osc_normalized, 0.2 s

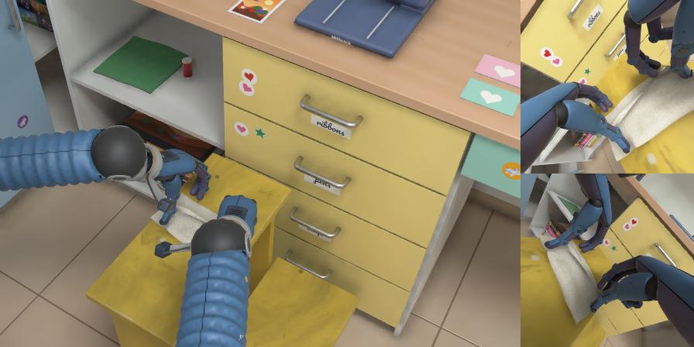R 597 273 524, 10 22 -97, 41 88 24, 26, tips 15 21 144, 24 61 142, 6 63 142, -8 31 68. L 518 382 515, 1 1 -100, -82 -58 -1, 70, tips 15 1 142, 23 -84 142, 7 -84 142, -9 -31 71. Camera 457 -385 1448, 18 65 -74, 97 -24 3

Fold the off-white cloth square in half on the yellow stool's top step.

[0.005, 0.017, 0.002, 0.000, 0.000, 0.000, 0.48, 0.000, 0.000, 0.000, 0.000, 0.000, 0.000, 0.000, 0.000, 0.000, 0.000, 0.000, 0.000, 0.000, 0.000, 0.000, 0.000, 0.000, 0.000, -0.14, 0.009, -0.005, 0.004, 0.000, 0.000, 0.000, 0.000, 0.000, 0.000, 0.000, 0.000, 0.000]
